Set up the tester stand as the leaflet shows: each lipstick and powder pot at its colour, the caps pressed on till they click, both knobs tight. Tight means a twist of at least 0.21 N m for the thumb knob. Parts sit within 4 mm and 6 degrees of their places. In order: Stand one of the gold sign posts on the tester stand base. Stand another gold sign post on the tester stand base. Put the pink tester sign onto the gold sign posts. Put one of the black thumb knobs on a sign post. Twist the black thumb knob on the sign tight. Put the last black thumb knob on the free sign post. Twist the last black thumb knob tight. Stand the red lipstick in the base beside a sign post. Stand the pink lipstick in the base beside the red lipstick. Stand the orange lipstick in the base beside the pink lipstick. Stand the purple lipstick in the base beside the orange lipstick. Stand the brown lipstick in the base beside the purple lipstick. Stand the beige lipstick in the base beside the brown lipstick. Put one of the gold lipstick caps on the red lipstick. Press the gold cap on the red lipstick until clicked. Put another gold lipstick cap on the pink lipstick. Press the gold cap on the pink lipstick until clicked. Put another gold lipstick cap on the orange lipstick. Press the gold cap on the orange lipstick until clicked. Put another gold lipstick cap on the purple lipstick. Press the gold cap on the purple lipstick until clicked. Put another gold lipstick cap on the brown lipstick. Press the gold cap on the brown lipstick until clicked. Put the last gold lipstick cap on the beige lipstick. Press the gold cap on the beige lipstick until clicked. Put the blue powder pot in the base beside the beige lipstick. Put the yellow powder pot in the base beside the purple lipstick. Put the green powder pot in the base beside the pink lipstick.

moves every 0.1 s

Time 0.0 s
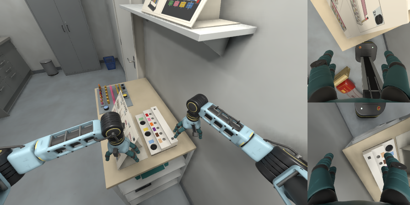C542 R547645344500600500400500503112t519434631i519566631m481566631r481434631e591593281 L467640312500600500600500497112t519566631i519434631m481434631r481566631e399589277 E502542

R500499499t500501500i500499500m500499500r500501500 L500499499
R496496501t500512500i500488500m500488500r500512500
R491491504500500501500
R481483510500500502500t500511500i500489500m500489500r500511500
R472474515501500502500t500510499i500490499m500490499r500510499
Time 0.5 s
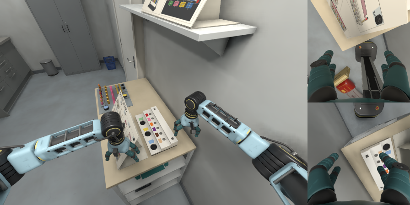C542 R543642346499600499400499503091t519447631i519554632m481554632r481446632e589592283 L466640312500600500600500497112t519566631i519434631m481434631r481566631e399589277 E502542

R465465518501500502500t500511500i500490500m500490500r500510500
R462457518501501501500t500511500i500489500m500489500r500511500
R461454516501500500500t500512500i500489500m500489500r500511500
R461454512t500512500i500489500m500489500r500511500 L500500498
R467459508501499499500t500512500i500489500m500489500r500511500
